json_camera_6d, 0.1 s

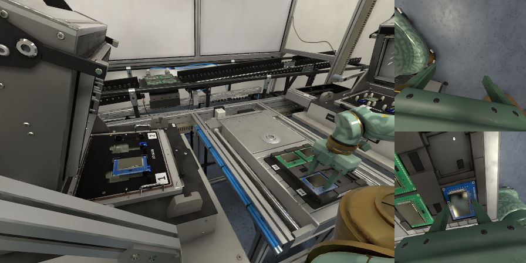R 409 157 559, -8 85 51, 33 51 -79, 52. L -300 853 2, 0 84 54, -90 24 -38, 110. Base. Head -42 33. Camera 1275, 0 -84 -55
{"right": {"position": [0.409, 0.157, 0.559], "rotation": [0.939, -0.105, 0.329, 0.334, 0.510, -0.792], "gripper": 0.052}, "left": {"position": [-0.300, 0.853, 0.002], "rotation": [0.446, 0.485, -0.752, -0.895, 0.241, -0.375], "gripper": 0.110}, "base": [0.000, 0.000, 0.000], "head": [-0.732, 0.576]}

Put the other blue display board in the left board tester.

{"right": {"position": [0.409, 0.157, 0.559], "rotation": [0.939, -0.108, 0.328, 0.334, 0.517, -0.788], "gripper": 0.012}, "left": {"position": [-0.300, 0.853, 0.002], "rotation": [0.446, 0.485, -0.752, -0.895, 0.241, -0.375], "gripper": 0.110}, "base": [0.000, 0.000, 0.000], "head": [-0.729, 0.576]}
